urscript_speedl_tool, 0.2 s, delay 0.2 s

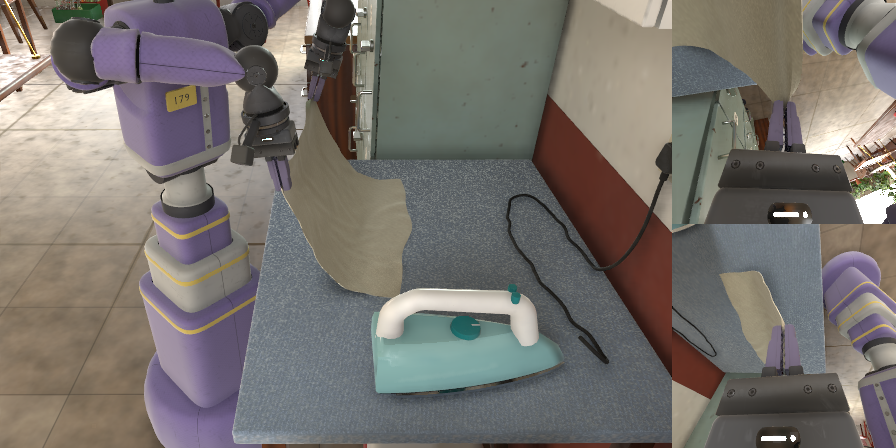R -83 420 727, 16 99 -2, -98 16 13, 2. L -45 420 1101, -28 96 4, -95 -28 13, 2. Camera 616, 0 57 82, 100 0 0

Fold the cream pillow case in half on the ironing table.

speedl(in_tool([0.000, 0.010, 0.033, 0.01, 0.00, 0.00]), a=5) # right
rq_move(255) # right
speedl(in_tool([0.001, -0.006, 0.027, 0.00, 0.00, 0.00]), a=5) # left
rq_move(255) # left
